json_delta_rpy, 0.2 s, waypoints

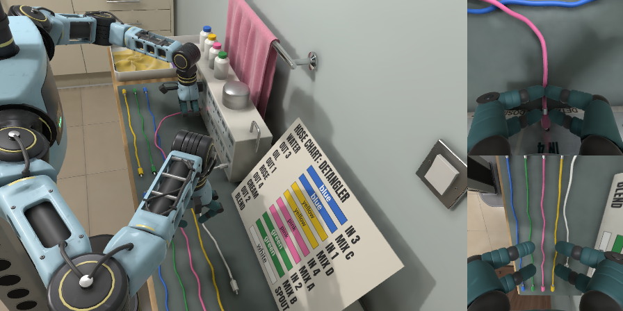R 363 -261 907, 0 0 -100, 100 0 0, 24, tips 19 -20 109, 19 20 109, -19 20 109, -19 -20 109. L 488 225 821, 4 0 -100, 9 100 0, 0, tips 19 6 110, 19 -8 110, -19 -12 108, -19 12 108. Base. Camera 224 -723 1590, 31 65 -69, 93 -34 10

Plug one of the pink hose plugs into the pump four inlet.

{"right": {"thumb": {"thumb_x": 0.0, "thumb_y": -0.4, "thumb_z": 0.0}, "index": {"index_x": 0.0, "index_y": 0.6, "index_z": -0.5}, "middle": {"middle_x": 0.0, "middle_y": 0.4, "middle_z": -0.1}, "ring": {"ring_x": 0.0, "ring_y": -0.6, "ring_z": -0.8}}, "left": {"position": {"x": 0.8, "y": 1.8, "z": 1.4}, "rotation": {"roll": 0.0, "pitch": 0.1, "yaw": 0.0}, "thumb": {"thumb_x": 0.0, "thumb_y": -5.8, "thumb_z": -4.7}, "index": {"index_x": 0.0, "index_y": 7.9, "index_z": -5.7}, "middle": {"middle_x": 0.0, "middle_y": 5.7, "middle_z": -3.7}, "ring": {"ring_x": 0.0, "ring_y": -5.5, "ring_z": -3.5}}, "base": {"forward": -0.2, "left": -0.2, "turn_left": 0.0}}
